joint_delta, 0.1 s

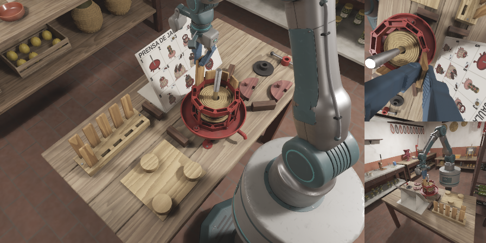R joints 22 27 106 0 47 72, 516 -193 308, 0 0 -100, 100 -5 0, 11. Torso joints 255. Base. Camera 98 430 1029, 35 -43 -83, -79 -62 -1

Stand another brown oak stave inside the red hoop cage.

R502522512502466497489
